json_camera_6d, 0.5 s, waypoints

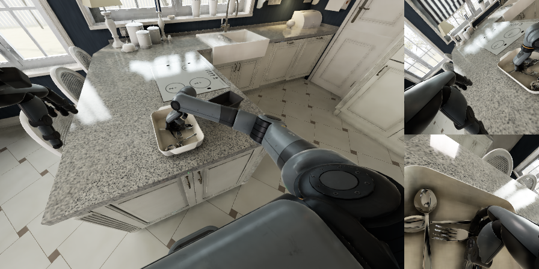R -134 -25 742, 19 66 73, -98 5 21, 8, tips 18 29 108, 25 64 109, 6 44 75, -13 40 67. L -344 -24 332, 0 65 76, 38 70 -60, 96, tips 17 13 122, 29 -106 123, 6 -107 125, -18 -107 121. Camera 556, 0 -65 -76
{"right": {"position": [-0.134, -0.025, 0.742], "rotation": [-0.106, 0.752, -0.651, -0.976, 0.046, 0.212], "gripper": 0.008, "thumb": [0.018, 0.029, 0.108], "index": [0.025, 0.064, 0.109], "middle": [0.006, 0.044, 0.075], "ring": [-0.013, 0.040, 0.067]}, "left": {"position": [-0.344, -0.024, 0.332], "rotation": [0.925, -0.289, 0.247, 0.380, 0.701, -0.603], "gripper": 0.096, "thumb": [0.017, 0.013, 0.122], "index": [0.029, -0.106, 0.123], "middle": [0.006, -0.107, 0.125], "ring": [-0.018, -0.107, 0.121]}}

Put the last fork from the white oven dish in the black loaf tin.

{"right": {"position": [-0.135, -0.028, 0.743], "rotation": [-0.106, 0.752, -0.651, -0.976, 0.047, 0.212], "gripper": 0.000, "thumb": [0.018, 0.035, 0.108], "index": [0.025, 0.053, 0.109], "middle": [0.006, 0.044, 0.075], "ring": [-0.013, 0.040, 0.067]}, "left": {"position": [-0.344, -0.024, 0.332], "rotation": [0.925, -0.289, 0.247, 0.380, 0.702, -0.603], "gripper": 0.096, "thumb": [0.017, 0.013, 0.122], "index": [0.029, -0.106, 0.124], "middle": [0.006, -0.107, 0.125], "ring": [-0.018, -0.107, 0.121]}}
